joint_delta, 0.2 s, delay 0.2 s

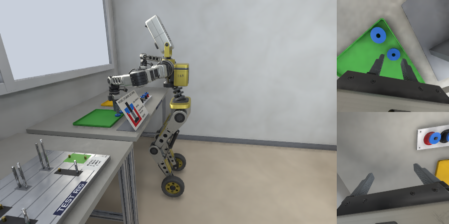R joints 102 82 -89 122 -81 101 -145, 336 -348 172, 0 0 -100, -9 100 0, 110. L joints 82 78 -93 119 -97 82 -97, 356 336 47, 0 0 -100, -66 75 0, 47. Torso joints 379. Base. Camera -151 1414 449, 12 -93 -34, -99 -13 0

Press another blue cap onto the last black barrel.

L493500496501493491502500
